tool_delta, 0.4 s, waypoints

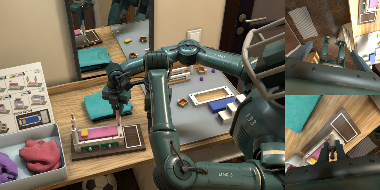R -120 1049 1111, 0 100 0, 94 0 -33, 19. L 29 770 787, 0 100 0, 21 0 98, 110. Base. Camera 1205, -1 65 76, 100 1 0

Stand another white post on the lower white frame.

R500501518500500500490 L500500500 B500500500
